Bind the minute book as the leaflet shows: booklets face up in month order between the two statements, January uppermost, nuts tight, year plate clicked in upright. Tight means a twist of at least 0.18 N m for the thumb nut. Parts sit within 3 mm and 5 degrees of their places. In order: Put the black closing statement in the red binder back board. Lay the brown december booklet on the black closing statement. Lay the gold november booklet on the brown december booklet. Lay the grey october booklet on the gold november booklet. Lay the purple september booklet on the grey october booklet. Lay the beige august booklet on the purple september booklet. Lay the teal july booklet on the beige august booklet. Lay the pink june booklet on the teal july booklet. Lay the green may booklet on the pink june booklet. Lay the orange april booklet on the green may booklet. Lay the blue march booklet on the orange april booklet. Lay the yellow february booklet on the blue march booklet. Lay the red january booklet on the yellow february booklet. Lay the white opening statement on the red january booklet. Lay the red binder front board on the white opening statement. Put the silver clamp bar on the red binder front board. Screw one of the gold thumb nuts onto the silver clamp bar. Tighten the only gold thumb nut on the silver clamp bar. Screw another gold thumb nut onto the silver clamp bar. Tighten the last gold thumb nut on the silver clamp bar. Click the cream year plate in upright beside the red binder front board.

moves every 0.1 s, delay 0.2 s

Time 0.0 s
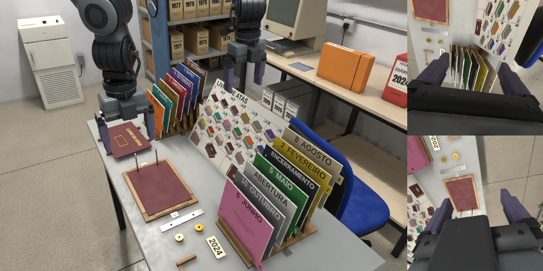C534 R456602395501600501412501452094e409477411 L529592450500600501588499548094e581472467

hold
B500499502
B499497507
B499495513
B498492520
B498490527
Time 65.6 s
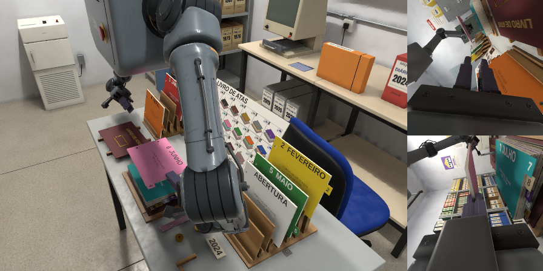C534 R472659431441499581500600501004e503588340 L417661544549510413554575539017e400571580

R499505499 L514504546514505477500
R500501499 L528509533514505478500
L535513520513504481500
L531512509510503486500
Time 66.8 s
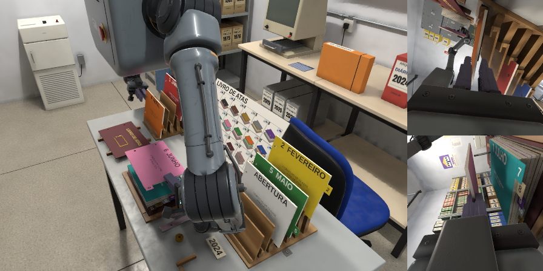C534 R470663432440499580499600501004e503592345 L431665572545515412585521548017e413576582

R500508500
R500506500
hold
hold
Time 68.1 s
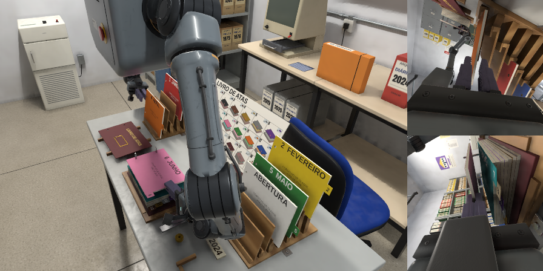C534 R470672432440503580501600497004e504596349 L431665572545515412585521548017e413576582

R501500500500500500506
hold
hold
hold
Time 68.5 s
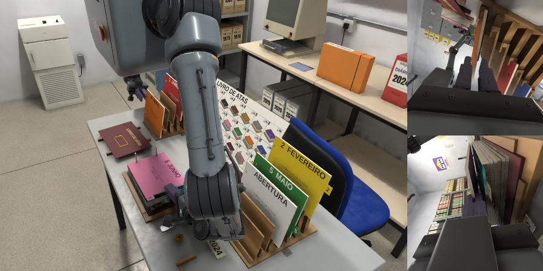C534 R470674432440505580502600495008e503597350 L431665572545515412585521548017e413576582

hold
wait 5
R499502500497500498500
R501503498495500497500
R508502489495500498500
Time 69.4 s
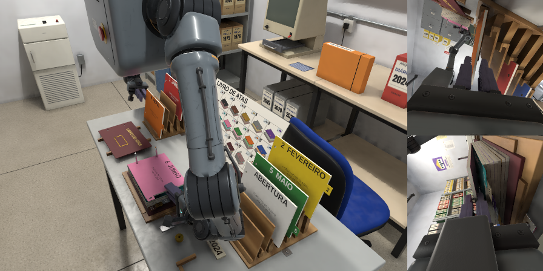C534 R470674432440505580502600495010e503597350 L431665572545515412585521548017e413576582

R517500479497500498500
R523497468501501496500
R525494462505502494500
R526489456509503491500
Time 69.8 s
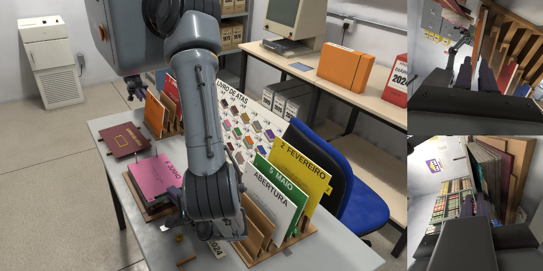C534 R474675427440513579506599489010e504593346 L430665572545515412585521548017e413576582

R528485451511504487500
R530484447512504485500
R532485447513503484500
R534487452512502485500
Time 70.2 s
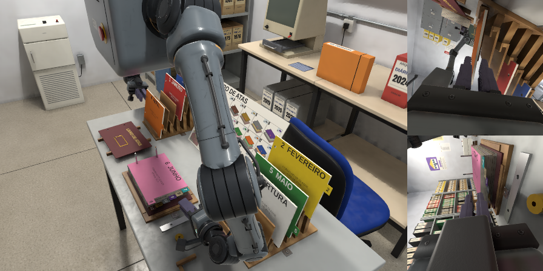C534 R485670408446512583520598499010e511584339 L431665572545515412585521548017e413576582

R534490456511501485507
R534490457510501485500
R534489456509500484500e529484506
R535489455509499483500e524483504
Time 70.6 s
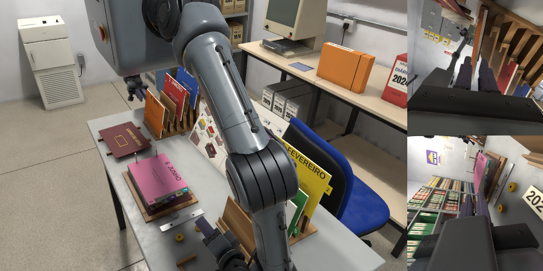C534 R499665386451509587543589515010e524577338 L431665572545515412585521548017e413576582

R536489454510498483500e517491505
R541491458510498482500
R549492465511498480500
R554491481510497480500
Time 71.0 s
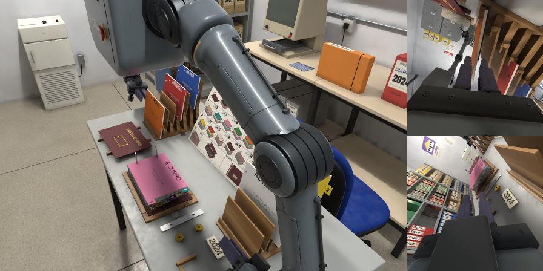C534 R515660366452509587564572527017e534571341 L431665571545515412585521548017e413577582

R556490505508496482500
R556492523507497484500
R555494533506497486500
R549496534505497488500
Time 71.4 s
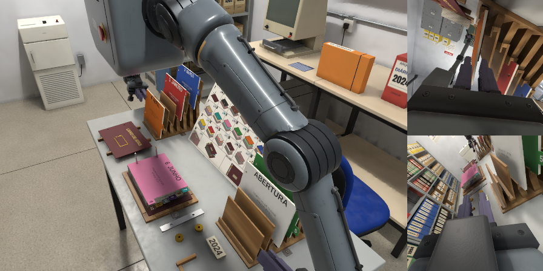C534 R538655357451511586580546540017e539571345 L430665571545515412585521548017e413576582

R543496529504498490500
R533496522503499493500
R521496514502500495500
R510497508501500497500
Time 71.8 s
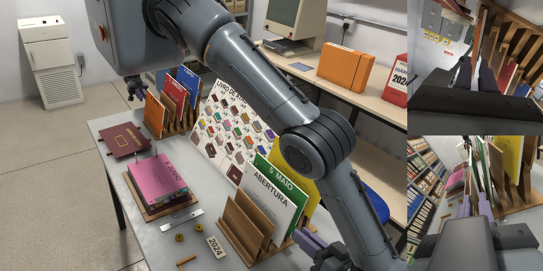C534 R560653371449513585584526547017e547571351 L431665572545515412585521548017e413576582

hold
hold
R500500500
hold
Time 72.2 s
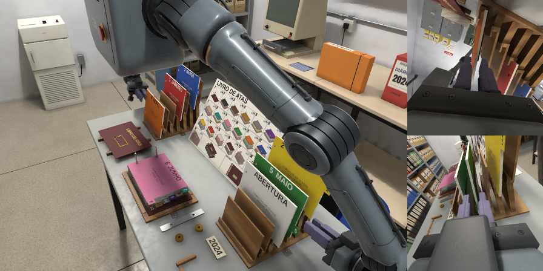C534 R566652375449514585585521548017e549570353 L431665572545515412585521548017e413576582

R499500502
R497501506
R494502511
R490502517
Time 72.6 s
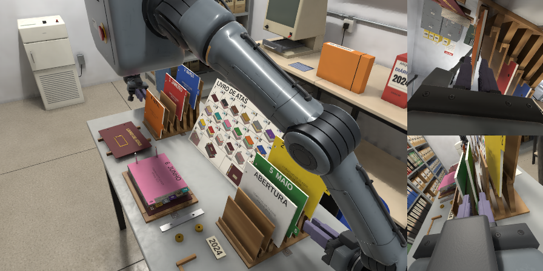C534 R566652375449514585585521547017e549570352 L431665572545515412585521548017e413576582

R489501518
R491500515
R494500509500500500483
hold
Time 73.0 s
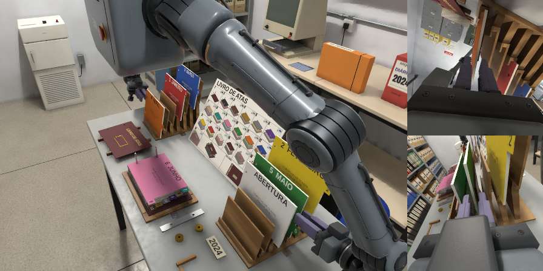C534 R562652382449514585585522547017e548566350 L431665572545515412585521548017e413576582

R499501501
hold
hold
hold
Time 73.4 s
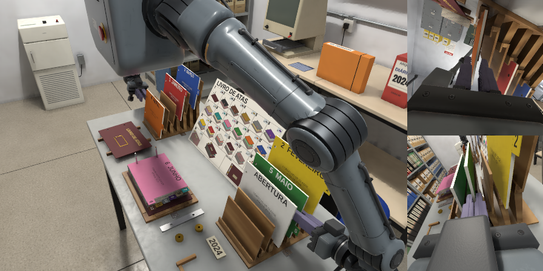C534 R561652384449514585585522548005e548565349 L431665571545515412585521548017e413576582

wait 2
R501491502
R503479503501500500500
R508460503503499502500
R511445504506499504500
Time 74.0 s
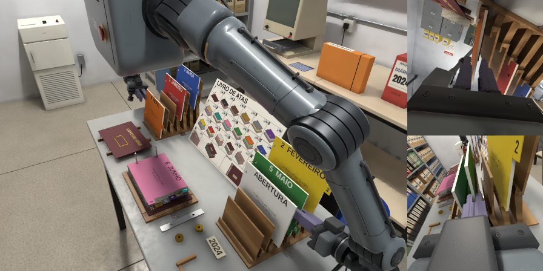C534 R561650385449514585585521547004e548564348 L430665572545515412585521548017e413577582

R512438505509498505500
R511438505510498506500
R505439504509498509500
R494444500507498512500
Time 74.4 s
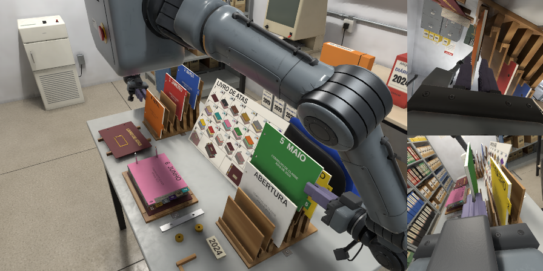C534 R565626387447504585583521551004e548549342 L431665572546515412585521548017e413577582

R472473491502498515500
R453504483496499517500
R445520479493500518500
R446525478492500517500
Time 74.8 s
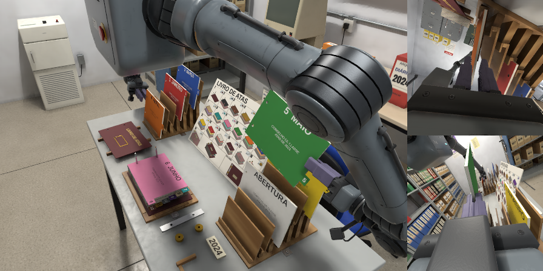C534 R558610385446489583577533555004e540540334 L431665571545515412585521548017e413577582

R448527478491500516500
R448527481490500516500e500509502
R446529488489499518500e502518505
R446530497489499519500e503526507
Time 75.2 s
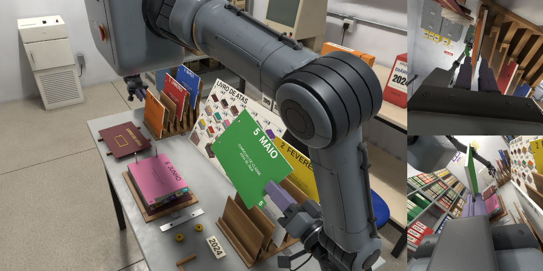C534 R535621376450487585565559548004e537541332 L431665572545515412585521548017e413576582

R452531507489499519500e502533509
R459529515489498518500
R466525520490498516500
R473521523490498514500
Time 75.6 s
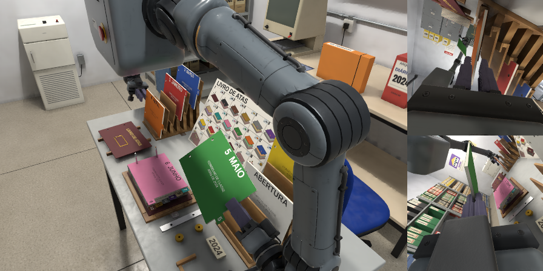C534 R514633376453487587545581536004e538551334 L431665572545515412585521548017e413576582

R476519526491498512500
R476518528492498512500
R472519533491498513500e469522494
R468521538490497513500e466521495
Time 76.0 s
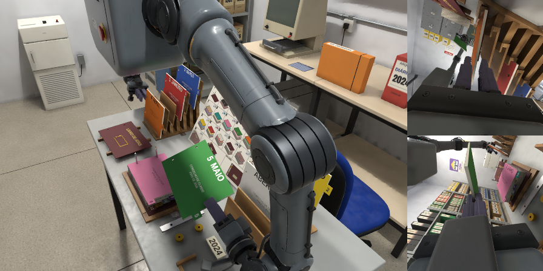C534 R502643387452491587526593524004e531563335 L431665572545515412585521548017e413576582

R466519545491496511500e467521498
R466514551492495509500
R466509552493495506500
R466507550494494504500
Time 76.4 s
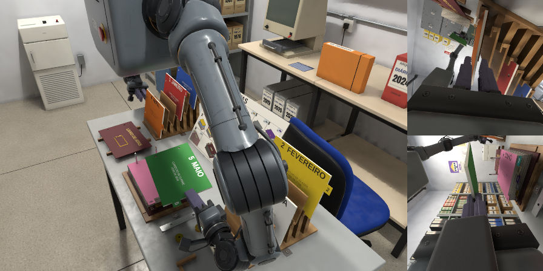C534 R487651405449494586508599512004e516573333 L431665572545515412585521548017e413576582

R469511547495494503500
R474516544496495503500
R482518530497497502500
R492518513
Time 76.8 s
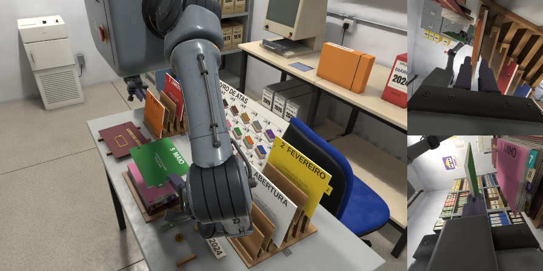C534 R473656426442498581501600502004e506583337 L431665572545515412585521548017e413576582

R499512502
R500505500
hold
R500500500
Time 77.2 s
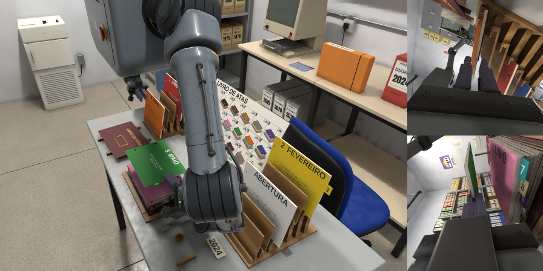C534 R470662432440500580499600500004e503591343 L431665572545515412585521548017e413576582

hold
hold
R499500499501499501500 L503501494
R499501498 L506502488
R500502498501500501500 L507502487
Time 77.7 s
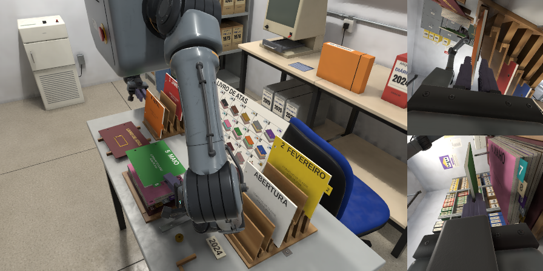C534 R470663432440499580499600500004e504591344 L431665571545515412585521548017e413576582

R500504499 L506502489500500500483
R500507501 L504502493
R501509501
R500506500
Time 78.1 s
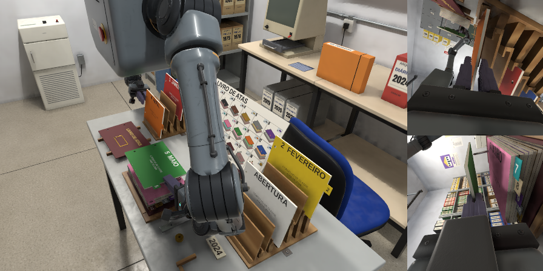C534 R470664431440498580498600501004e504593345 L433666566545515412585521548017e412575583

L500500500
R499500499
hold
hold
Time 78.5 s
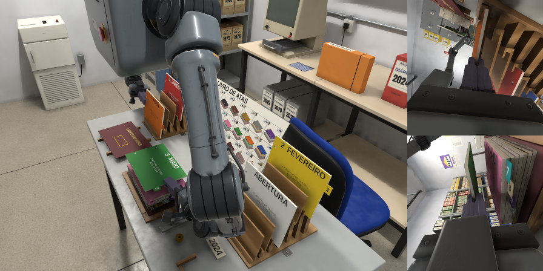C534 R470666431440498580499600501004e505594347 L434666566545515412585521548005e412575583

hold
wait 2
R501506500499500499500 L501492501
R501511501497500498500 L503482502499500499500
R500514502496500498500 L506465505496500498500
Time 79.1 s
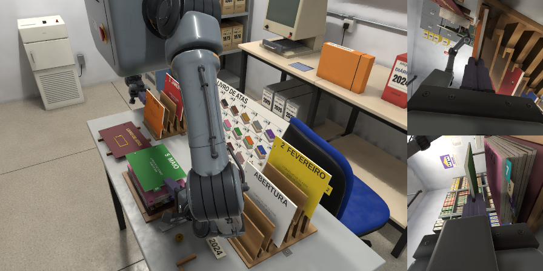C534 R470667431440499580499600501004e505594347 L434666566545515412585521548004e412575583

R500514501496500497500 L509450506492501496500
R500508500498500498500 L510440507489501494500
R500503500499500500514 L508438506486500494500
R500501500500500500506 L499447497483500501500
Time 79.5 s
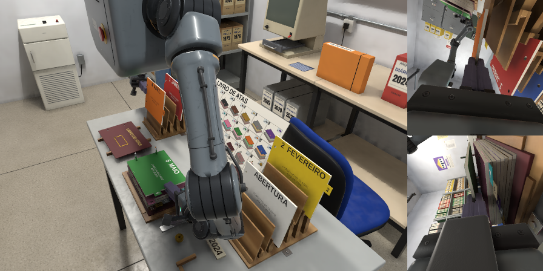C534 R470672432440505580502600496004e504596348 L437649568545507411586521546004e409563588

L489461486482501509500
L480483478484501515500
L474501474486501519500
L474510470487502522500
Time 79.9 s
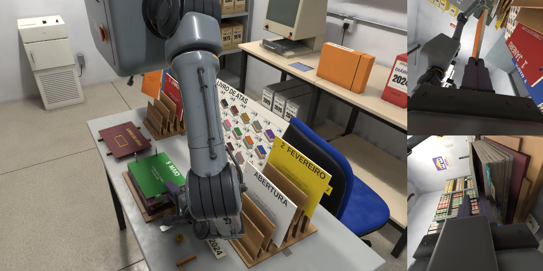C534 R470673432440505580503600495018e504596348 L435629564545489412584537539004e403549590

R500500500499500500500 L478512467488503522500
R500501500497500499500 L486514463488503522500
R502501499495500497500 L495517460489502521500
R506500493495500498500 L502517462491502518500e500526491
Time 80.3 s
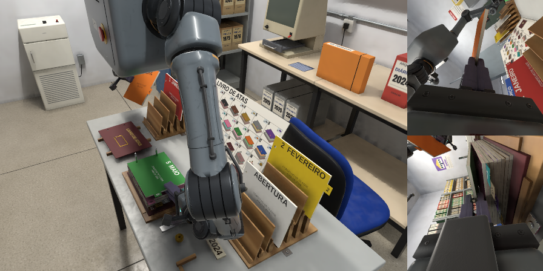C534 R470673432440506580503600494010e504596348 L424633551547488413567569527004e402551589

R510500487497500499500 L505516466493502515500
R512499485 L508514468494502514500
R512499483501501498500 L508513468494501513500
R512499480502501497500 L507511469495501511500
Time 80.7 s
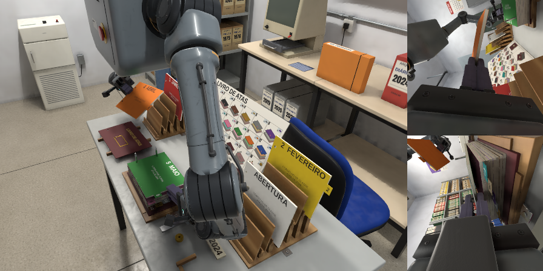C534 R473673428440513579506599488010e504592345 L425641535548490413546587516004e401561585

R511499478503501496500 L507511471495501510500e480513481
R512498478504502496500 L509511471495501509500e483510482
R517495467507503493500 L513513463496502511500
R525491452511503488500 L517515452496503514500
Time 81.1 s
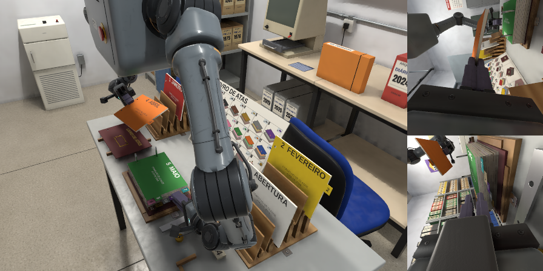C534 R478673419442513581510599492010e507589342 L427646521548492412530595508004e392570576

R532488443512503484500 L521515445496504513500
R536487444512503483500 L524513445497505511500
R537486449512502484500 L525510447499505508500
R537484454512501484507 L525507448500505506500
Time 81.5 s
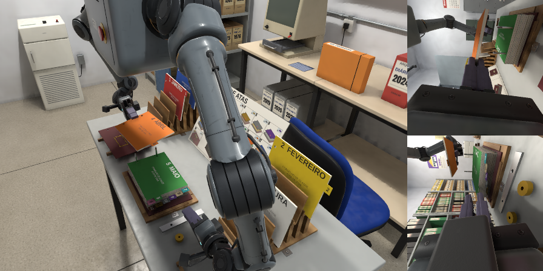C534 R489668398448511585529595506010e514581338 L435653500544496410512599502004e383577564

R537485456511501484500 L523508452499505505500
R536488455510500484500e528484505 L521512458499505505500
R537489455509499484500 L517515468500504504500
R540487454510498483500 L509517482
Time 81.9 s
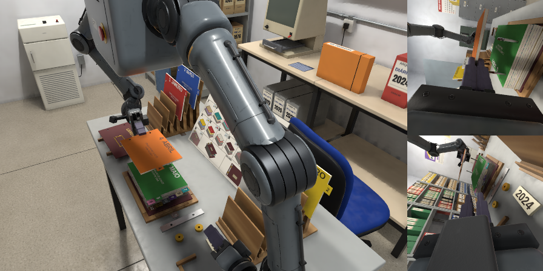C534 R506662377452509588552583520013e528574339 L445657477537500407502600501004e383587553

R546485459510498481500 L503515495
R551485470510498481500 L500508500
R554485487509497483500
R556487509507497485500
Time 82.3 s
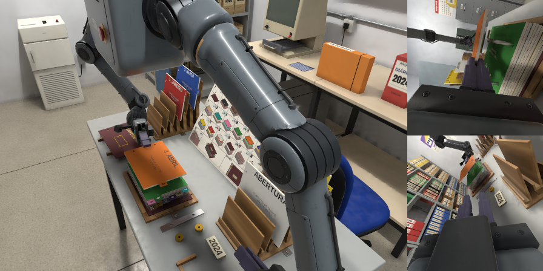C534 R525656358452509587572561533017e536569341 L449664471534501406499600501004e388595547

R557488526506498488500 L500500501
R554489535505498490500
R552489537504498491500
R551487537503498491500
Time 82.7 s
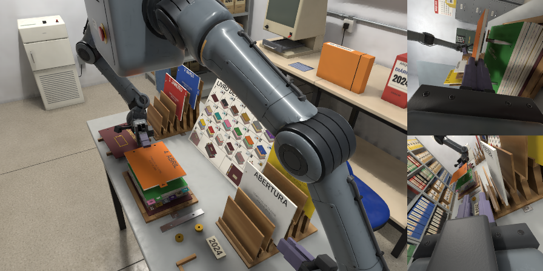C534 R550650362451511586581541542017e542567344 L449664471534502406499600501004e388595547

R548487534503498491500
R542488529503499492500
R533490523503499494500
R522494515502500496500
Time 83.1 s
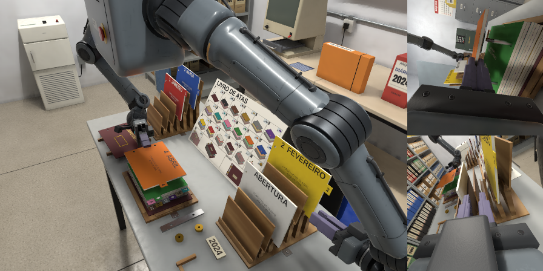C534 R572645378449514585584527546017e550564350 L449664471534501406499600501004e388595547

R513497508501500498500
R505499503500500499500
hold
hold
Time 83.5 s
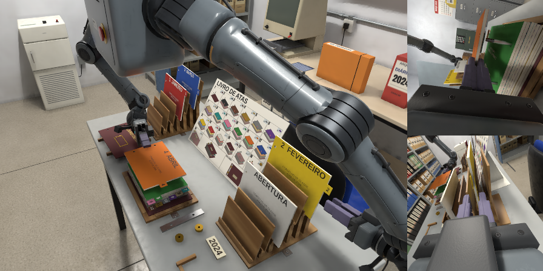C534 R580642383449514585585522548017e553565355 L448664471534501406499600501004e388595547

L500499503
L501500505499501499500
L501501504
L500503501499500500500
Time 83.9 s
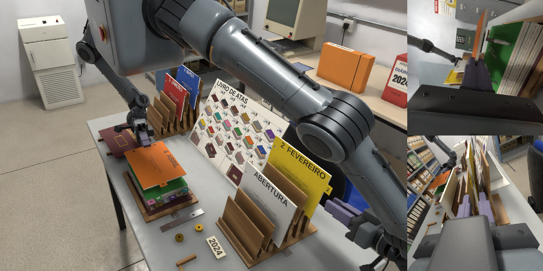C534 R580642383449515585585521547017e554565354 L448664471534501406499600501004e388595547

L499505500
L500507500
L501505500
L501506500
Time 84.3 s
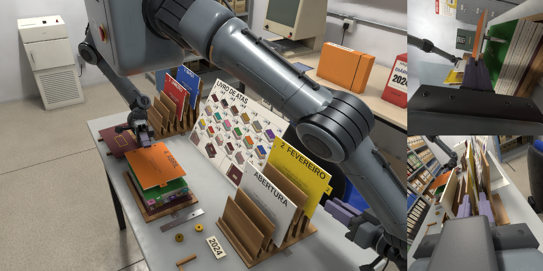C534 R580642383449514585585521547017e553565354 L448666472534500406500600500004e390596548

hold
hold
L501503500
L501500500
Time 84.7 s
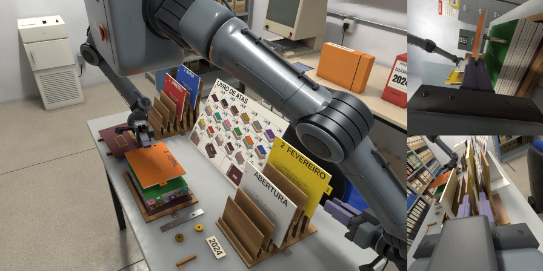C534 R580642384449514585585521547017e553565355 L448666472534498406501600498004e392598548

L501497500
L501495500
L500495500
hold
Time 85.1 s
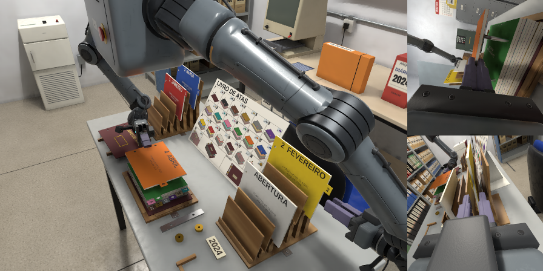C534 R580642383449515585585521547017e553565354 L449665472534501406499600501004e390596548

L500499500
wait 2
L500501499
L501504499
L501506500
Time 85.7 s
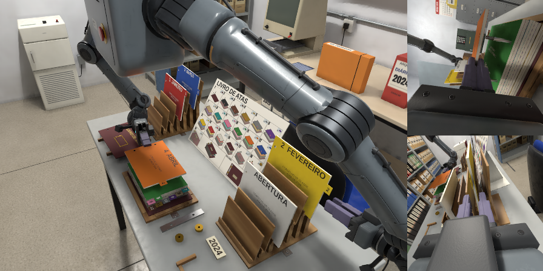C534 R580642383449515585585521547017e553565354 L449664472534501406499600501004e389596548

L501507500500499500500
L500505500
L499503500
hold
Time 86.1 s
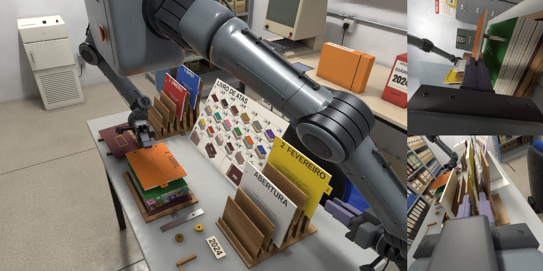C534 R580642383449515585585521547017e553565354 L449667472535501406499600501004e391597547

hold
hold
L500505499501501501500
L499510499502501501500
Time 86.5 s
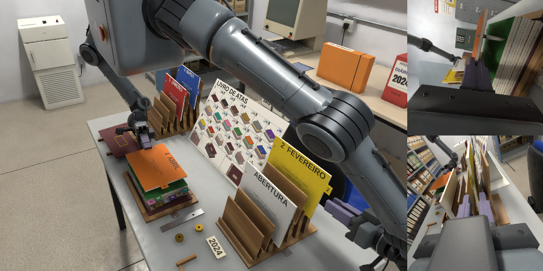C534 R580642383449515585585521547017e553565354 L449667472535501406499600501004e391597547

L500511500503500501500
L501512501504500502500
L501513501
L501514500505500503515
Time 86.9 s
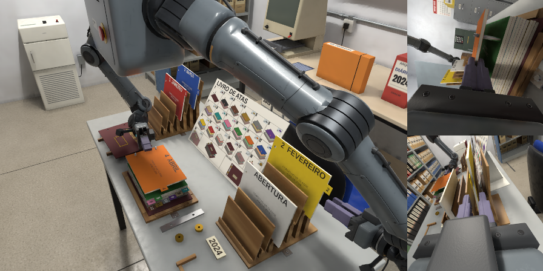C534 R580642384449514585585521547017e553565354 L449669472534502406499600502004e392598547

L501514500506500503506
hold
hold
hold
